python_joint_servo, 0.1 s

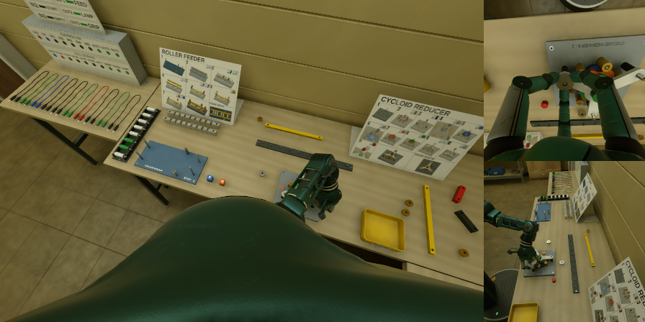R joints 43 23 62 -39 -95 -76, 331 -328 71, 0 0 -100, 83 55 0, 21, tips 0 -18 151, 17 10 152, -17 10 152. Torso joints 825. Base. Camera 95 -6 902, 48 -4 -88, -8 -100 0
arm.servo_j([0.750, 0.399, 1.089, -0.679, -1.653, -1.334])
arm.gripper.move(0.021)
arm.move_thumb(0.000, -0.018, 0.151)
arm.move_index(0.017, 0.010, 0.152)
arm.move_middle(-0.017, 0.010, 0.152)
torso.move(0.825)
base.move(0.000, 0.000, 0.000)

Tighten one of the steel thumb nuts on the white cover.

arm.servo_j([0.784, 0.532, 0.863, -0.544, -1.834, -0.925])
arm.gripper.move(0.006)
arm.move_thumb(0.000, 0.010, 0.134)
arm.move_index(-0.019, -0.011, 0.123)
arm.move_middle(0.017, -0.010, 0.125)
